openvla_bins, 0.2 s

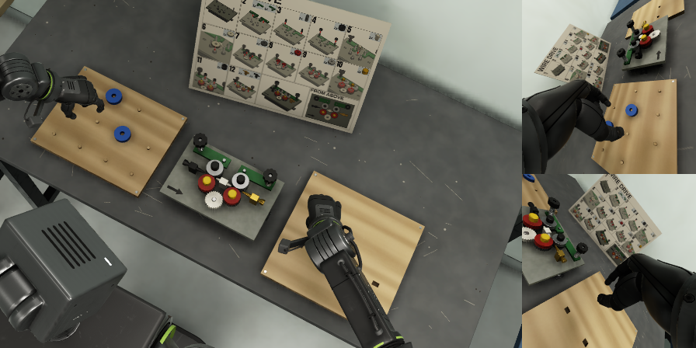R 104 91 1296, -6 31 95, 7 -95 31, 10, tips 13 24 104, 13 55 105, 5 36 62, -8 34 55, -18 33 50. L -375 -132 1361, -7 36 93, -95 26 -18, 28, tips 12 -12 104, 12 -67 105, 5 -37 62, -8 -34 55, -18 -33 50. Base. Camera 1396, 8 -36 -93

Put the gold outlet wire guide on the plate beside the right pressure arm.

152 144 126 126 119 108 32 128 128 128 128 128 128 128 128 128 128 128 128 128 128 128 128 128 128 128 128 128 89 128 128 128 128 128 128 128 128 128 128 128 128 128 128 128 128 128 128
